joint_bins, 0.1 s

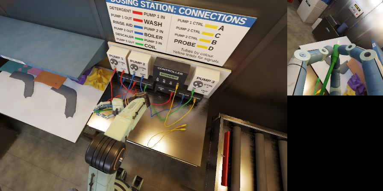R joints 0 22 96 63 111 -58, 360 210 1225, -54 83 -13, 79 56 25, 12, tips 0 -12 146, 13 7 145, -13 8 146. Torso joints 280. Base. Camera 199 -141 1909, 44 20 -88, 38 -93 -2

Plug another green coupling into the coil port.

130 122 137 141 124 130 0 128 128 128 128 128 128 128 128 128 128 128 128 128
